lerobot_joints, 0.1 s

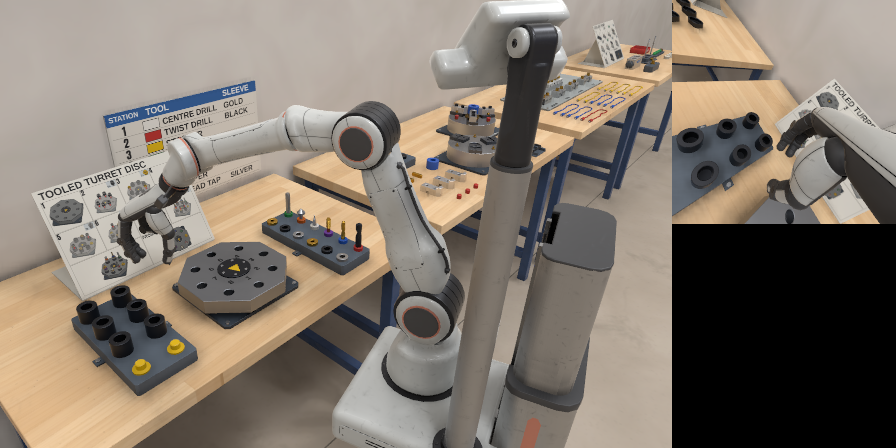R joints -2 18 93 0 40 -28, 724 69 170, -2 -1 -100, 98 22 -2, 54, tips 21 29 177, 34 104 178, 9 104 178, -14 57 93, -30 55 85. Torso joints 449. Base. Camera -132 803 855, 39 -78 -50, -89 -45 1
{"j1.pos": -2.3, "j2.pos": 17.8, "j3.pos": 93.0, "j4.pos": 0.1, "j5.pos": 39.8, "j6.pos": -27.6, "grip.pos": 40, "thumb_x.pos": 21.3, "thumb_y.pos": 28.9, "thumb_z.pos": 176.6, "index_x.pos": 33.7, "index_y.pos": 104.3, "index_z.pos": 178.1, "middle_x.pos": 8.6, "middle_y.pos": 104.0, "middle_z.pos": 177.9, "ring_x.pos": -13.7, "ring_y.pos": 57.2, "ring_z.pos": 93.4, "little_x.pos": -30.3, "little_y.pos": 55.0, "little_z.pos": 84.6, "t1.pos": 448.9, "forward.pos": 0.0, "left.pos": 0.0, "turn_left.pos": 0.0}

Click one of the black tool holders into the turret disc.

{"j1.pos": -6.0, "j2.pos": 24.1, "j3.pos": 85.4, "j4.pos": -2.9, "j5.pos": 40.1, "j6.pos": -22.8, "grip.pos": 40, "thumb_x.pos": 21.1, "thumb_y.pos": 28.3, "thumb_z.pos": 176.6, "index_x.pos": 33.5, "index_y.pos": 103.9, "index_z.pos": 178.1, "middle_x.pos": 8.7, "middle_y.pos": 104.4, "middle_z.pos": 178.0, "ring_x.pos": -13.7, "ring_y.pos": 57.3, "ring_z.pos": 93.2, "little_x.pos": -30.0, "little_y.pos": 55.0, "little_z.pos": 84.5, "t1.pos": 448.9, "forward.pos": -0.1, "left.pos": -0.2, "turn_left.pos": 0.0}
